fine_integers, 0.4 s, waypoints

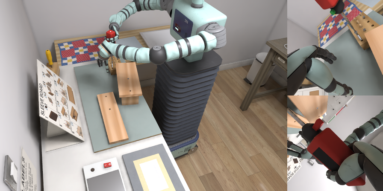R 475 -174 1149, 89 45 -4, -45 89 1, 18, tips 11 26 102, 16 67 109, 3 46 104. L 531 -91 1016, -1 10 -99, -19 98 10, 70, tips 13 2 104, 18 -81 105, 4 -81 105. Base. Camera 803 979 1867, -33 -63 -70, -91 42 5
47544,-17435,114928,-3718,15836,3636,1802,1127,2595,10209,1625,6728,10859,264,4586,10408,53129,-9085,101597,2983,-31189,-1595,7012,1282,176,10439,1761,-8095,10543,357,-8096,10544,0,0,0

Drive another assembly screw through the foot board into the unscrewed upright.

47623,-17426,116731,-3732,15857,3632,329,1731,6298,8301,1613,5086,10658,362,3729,10069,53126,-9071,101599,2983,-31191,-1592,7034,1276,189,10436,1765,-8184,10540,358,-8108,10545,23,-20,-2
